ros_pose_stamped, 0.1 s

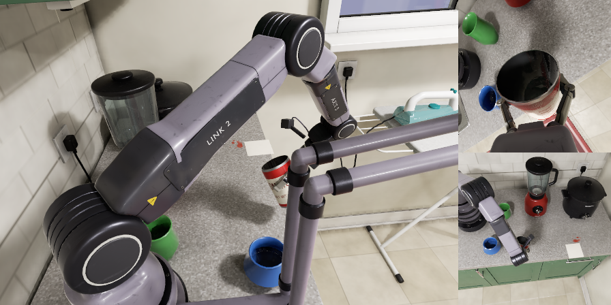R 316 -299 126, 4 60 -80, 90 -36 -23, 71. Camera -240 -148 610, 82 -4 -57, -8 -100 -5
pose: {position: {x: 0.3161, y: -0.2990, z: 0.1260}, orientation: {x: -0.804, y: -0.501, z: -0.185, w: 0.259}}
gripper: {position: 0.0712}

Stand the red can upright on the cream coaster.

pose: {position: {x: 0.3608, y: -0.2986, z: 0.1220}, orientation: {x: -0.815, y: -0.459, z: -0.256, w: 0.243}}
gripper: {position: 0.0618}
